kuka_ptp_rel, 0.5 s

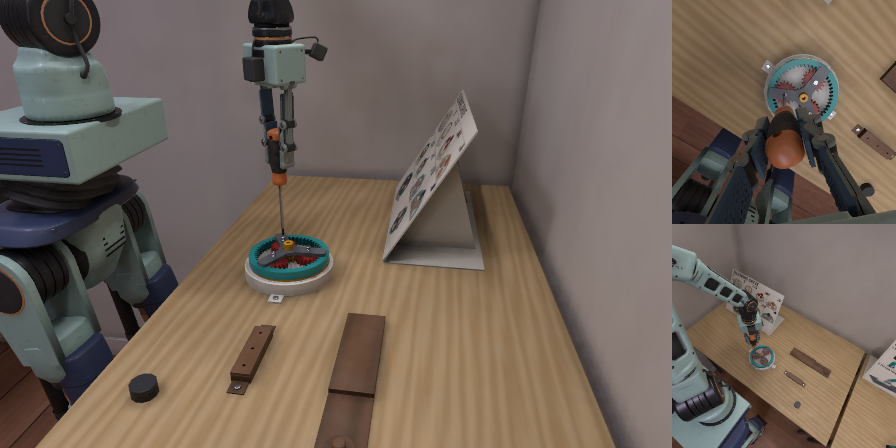R joints -64 22 -51 135 30 35 117, 344 100 222, 0 0 -100, 80 -61 0, 31. Torso joints 451. Base. Camera 600 -701 466, -17 89 -42, 98 19 -1

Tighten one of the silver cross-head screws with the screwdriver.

PTP_REL {A1 13.08, A2 -4.74, A3 14.91, A4 0.74, A5 -10.57, A6 -2.79, A7 -49.59}
GRIP(20.1)
